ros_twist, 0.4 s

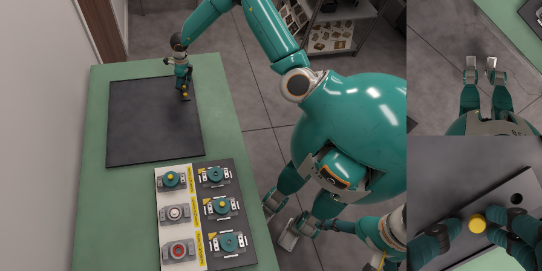R 79 -687 36, -1 0 -100, -94 -33 0, 22, tips 0 -20 145, 12 19 146, -12 19 146. L 363 85 307, 0 0 -100, 0 -100 0, 126, tips 0 75 145, 12 -74 147, -12 -74 147. Base. Camera 646 -100 916, -41 -34 -85, -64 76 1

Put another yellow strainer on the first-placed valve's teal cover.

right_twist: {linear: {x: 0.000, y: 0.003, z: -0.003}, angular: {x: 0.01, y: -0.02, z: 0.02}}
right_gripper: {position: 0.013}
right_thumb: {thumb_x: 0.000, thumb_y: 0.012, thumb_z: 0.000}
right_index: {index_x: 0.000, index_y: -0.012, index_z: 0.001}
right_middle: {middle_x: 0.000, middle_y: -0.014, middle_z: 0.000}
left_twist: {linear: {x: 0.000, y: 0.000, z: 0.000}, angular: {x: 0.00, y: 0.00, z: 0.00}}
left_gripper: {position: 0.126}
left_thumb: {thumb_x: 0.000, thumb_y: 0.000, thumb_z: 0.000}
left_index: {index_x: 0.000, index_y: 0.000, index_z: 0.000}
left_middle: {middle_x: 0.000, middle_y: 0.000, middle_z: 0.000}
cmd_vel: {linear: {x: 0.000, y: 0.000}, angular: {z: 0.000}}
